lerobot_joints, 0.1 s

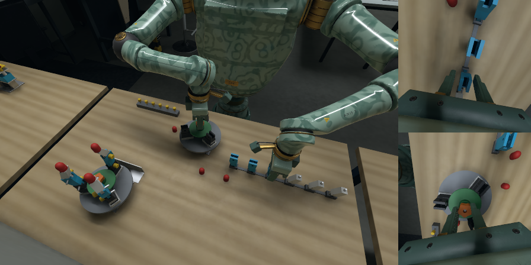R joints 79 22 -84 105 -143 115 112, 414 -50 115, 0 0 -100, 93 36 0, 28. L joints 89 43 -107 96 106 -82 -11, 481 231 47, 1 0 -100, -100 -1 -1, 41. Torso joints 365. Base. Camera 825 109 615, -58 -23 -79, -35 94 -2
{"right_j1.pos": 79.1, "right_j2.pos": 21.8, "right_j3.pos": -84.0, "right_j4.pos": 104.9, "right_j5.pos": -142.9, "right_j6.pos": 114.9, "right_j7.pos": 112.3, "right_grip.pos": 26, "left_j1.pos": 89.4, "left_j2.pos": 42.8, "left_j3.pos": -107.0, "left_j4.pos": 95.6, "left_j5.pos": 106.1, "left_j6.pos": -82.1, "left_j7.pos": -10.8, "left_grip.pos": 38, "t1.pos": 365.3, "forward.pos": 0.0, "left.pos": 0.0, "turn_left.pos": 0.0}

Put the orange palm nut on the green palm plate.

{"right_j1.pos": 76.4, "right_j2.pos": 21.5, "right_j3.pos": -80.9, "right_j4.pos": 104.9, "right_j5.pos": -146.9, "right_j6.pos": 118.7, "right_j7.pos": 138.6, "right_grip.pos": 0, "left_j1.pos": 89.5, "left_j2.pos": 42.8, "left_j3.pos": -107.0, "left_j4.pos": 95.6, "left_j5.pos": 106.1, "left_j6.pos": -82.1, "left_j7.pos": -10.7, "left_grip.pos": 38, "t1.pos": 365.3, "forward.pos": 0.1, "left.pos": 0.0, "turn_left.pos": 0.0}
